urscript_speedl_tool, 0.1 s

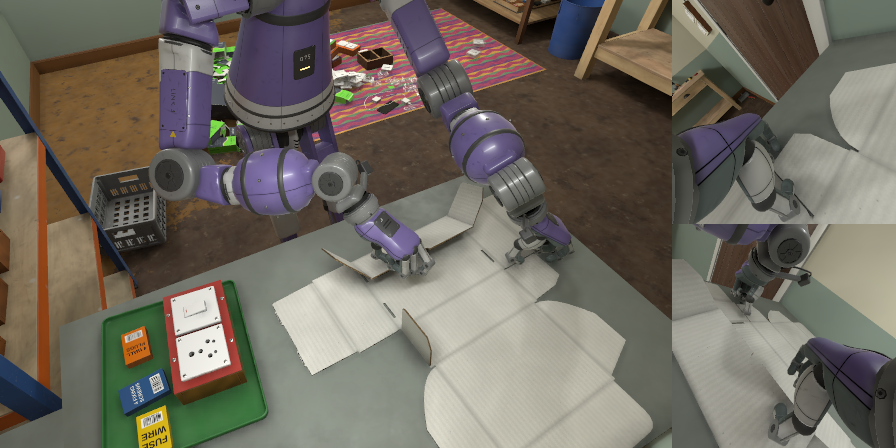R 105 645 472, 13 99 -9, 81 -16 -56, 29, tips 16 16 107, 16 78 107, 6 44 74, -10 40 66. L 371 679 508, -8 100 -1, -99 -9 -9, 29, tips 16 -17 107, 16 -77 107, 6 -44 74, -10 -41 66. Base. Camera 677, -2 74 67, 100 3 0

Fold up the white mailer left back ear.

speedl(in_tool([0.000, 0.000, 0.000, 0.00, 0.00, 0.00]), a=5) # right
rq_move(173) # right
set_thumb([0.000, 0.000, 0.000]) # right
set_index([0.000, 0.000, 0.000]) # right
set_middle([0.000, 0.000, 0.000]) # right
set_ring([0.000, 0.000, 0.000]) # right
speedl(in_tool([0.000, 0.000, 0.000, 0.00, 0.00, 0.00]), a=5) # left
rq_move(179) # left
set_thumb([0.000, 0.000, 0.000]) # left
set_index([0.000, 0.000, 0.000]) # left
set_middle([0.000, 0.000, 0.000]) # left
set_ring([0.000, 0.000, 0.000]) # left
set_base([0.000, 0.000, 0.00])
